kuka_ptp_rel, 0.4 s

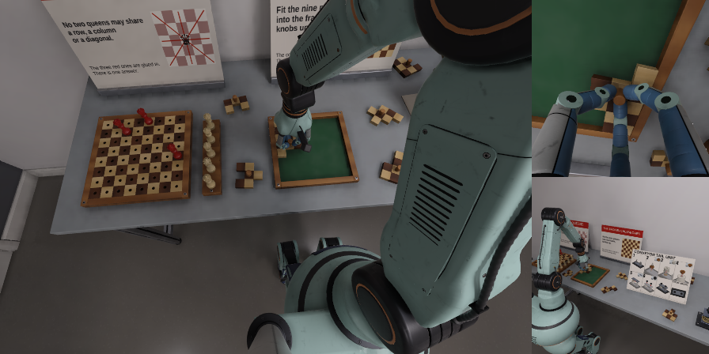R joints -16 18 123 -6 31 -52, 365 105 37, -1 -1 -100, 31 95 -1, 9, tips 0 -14 147, 11 6 146, -10 6 146. Torso joints 255. Base. Head -5 69. Camera 29 205 627, 36 -3 -93, -9 -100 0

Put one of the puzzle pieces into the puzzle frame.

PTP_REL {A1 -0.09, A2 0.38, A3 0.01, A4 -0.09, A5 -0.39, A6 0.19}
GRIP(13.8)
SET_thumb({thumb_x 0.0, thumb_y -14.4, thumb_z 5.2})
SET_index({index_x 16.2, index_y 10.6, index_z 8.1})
SET_middle({middle_x -16.3, middle_y 9.5, middle_z 8.1})
